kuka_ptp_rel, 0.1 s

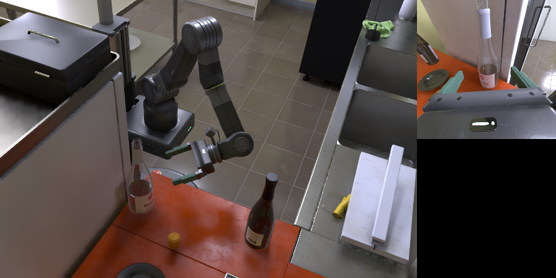R joints 29 42 90 -62 94 -43, 333 -413 171, -76 -58 -29, -61 79 0, 110. Torso joints 455. Camera 733 -1199 1106, -26 69 -68, 91 40 7

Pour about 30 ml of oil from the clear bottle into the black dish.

PTP_REL {A1 0.90, A2 0.95, A3 -1.84, A4 1.31, A5 0.63, A6 -0.19}
